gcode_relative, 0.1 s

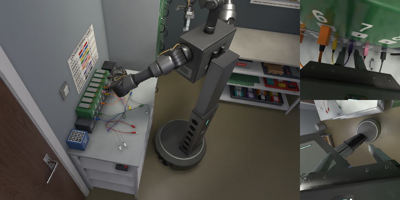R 317 -140 480, -34 44 -83, 59 -59 -55, 110. L 523 455 64, 44 33 -84, 60 -80 0, 26. Base. Camera -506 1051 1348, 44 -46 -77, -68 -73 5

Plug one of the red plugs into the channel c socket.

T2 G91 G1 X-7.7 Y-5.7 Z13.3 A-0.1 B-0.1 C-0.4 S25.8
